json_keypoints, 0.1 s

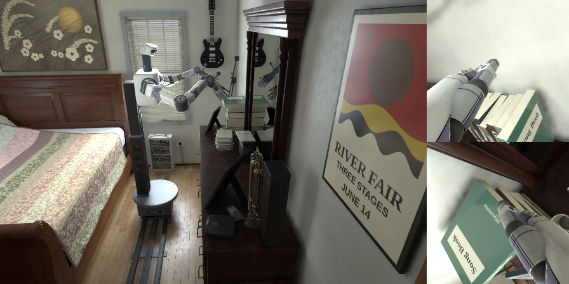R 665 -70 1323, 33 92 -21, 56 -37 -74, 29, tips 55 104 74, 26 141 101, 4 154 102, -18 145 98, -40 122 86. L 639 382 1309, 43 -90 -7, -65 -37 67, 28, tips 55 -104 75, 26 -141 101, 4 -153 102, -17 -142 101, -40 -121 87. Base. Camera 417 -2321 1852, 7 91 -41, 100 -8 -1
{"right": {"points": [625.8, -180.8, 1348.3, 651.6, -61.3, 1341.4, 678.7, -79.1, 1305.3], "thumb": [55.2, 103.6, 74.0], "index": [26.2, 140.7, 100.6], "middle": [4.0, 153.6, 101.8], "ring": [-17.5, 145.0, 97.6], "little": [-40.0, 122.1, 86.4]}, "left": {"points": [587.3, 489.8, 1317.7, 623.7, 373.2, 1325.4, 655.1, 390.8, 1293.2], "thumb": [55.3, -103.8, 74.8], "index": [26.0, -140.7, 100.5], "middle": [4.0, -153.4, 102.0], "ring": [-17.0, -142.1, 101.2], "little": [-39.9, -121.3, 87.4]}, "base": [0.0, 0.0, 0.000]}

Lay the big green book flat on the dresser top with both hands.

{"right": {"points": [625.7, -181.0, 1348.2, 651.4, -61.6, 1341.3, 678.4, -79.2, 1305.4], "thumb": [56.1, 103.6, 74.4], "index": [26.9, 143.1, 97.2], "middle": [4.4, 153.0, 101.9], "ring": [-17.7, 144.4, 97.8], "little": [-40.4, 123.1, 84.5]}, "left": {"points": [614.3, 474.9, 1304.3, 653.4, 359.2, 1311.7, 681.5, 376.4, 1276.4], "thumb": [55.9, -103.5, 74.3], "index": [26.8, -143.5, 96.7], "middle": [4.4, -153.0, 102.4], "ring": [-17.2, -144.9, 97.1], "little": [-40.5, -123.7, 84.0]}, "base": [0.0, -0.2, 0.000]}
